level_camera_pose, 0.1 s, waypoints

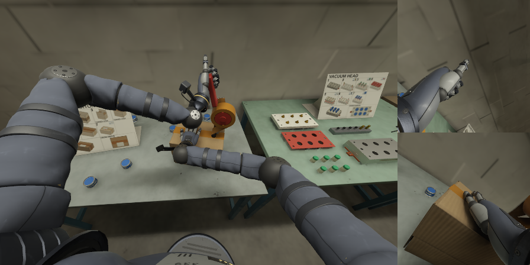R -53 572 454, 5 94 35, 13 -35 93, 32, tips 55 104 74, 28 146 92, 4 155 99, -18 146 96, -40 123 85. L 93 205 505, 85 -34 40, 44 5 -90, 0, tips 66 -95 79, 22 -49 76, 5 -41 70, -12 -39 68, -28 -42 70. Base. Head 9 47. Camera 1494, 0 73 68, 100 0 0
R487643363505594535513465593032t500500500i500500500m500500500r500500500l500500500 L523551376585466540544505410000t500500500i500500500m500500500r500500500l500500500 B500500500 E500500

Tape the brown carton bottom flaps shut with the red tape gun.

R487645364504595530513470595017t502500500i500499504m501486514r501496506 L523552377586467540544505410000t500500501i500500497m500498496r500499497l500499499 E497500
